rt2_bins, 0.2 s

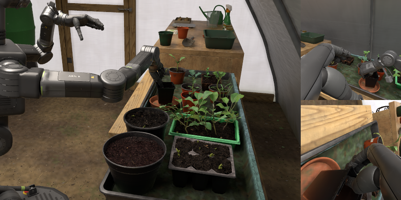R 728 -159 95, 40 -26 -88, 38 92 -10, 0, tips 15 38 124, 24 52 125, 6 50 125, -10 43 56, -22 42 51. L 470 61 347, 27 -75 -60, -91 -1 -41, 96, tips 15 12 123, 21 -106 124, 4 -106 125, -13 -107 122, -28 -104 102. Camera -77 -1222 617, 52 75 -41, 82 -56 2

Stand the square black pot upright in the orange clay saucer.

0 127 129 125 128 128 128 254 128 128 128 128 128 128 128 128 128 128 128 128 128 128 128 128 128 128 128 128 128 0 128 128 128 128 128 128 128 128 128 128 128 128 128 128 128
